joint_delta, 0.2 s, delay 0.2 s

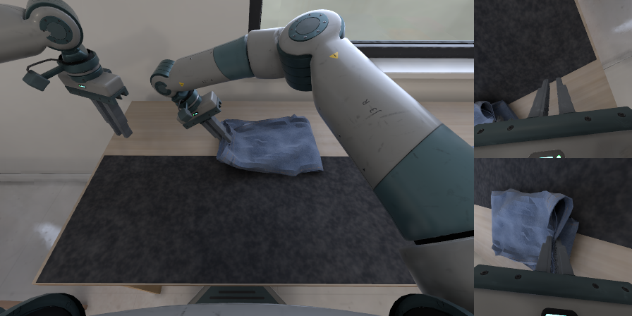R joints 99 -11 -114 70 -80 100 -103, 595 40 68, 0 -53 -85, 0 85 -53, 7. L joints 106 58 -97 116 100 -92 38, 528 319 171, 0 0 -100, 35 94 0, 16. Torso joints 636. Base. Head 0 52. Camera 132 3 555, 62 0 -79, 0 -100 0

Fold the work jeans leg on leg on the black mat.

R495487497483499504496499 L500500500500500500499500 B500500500
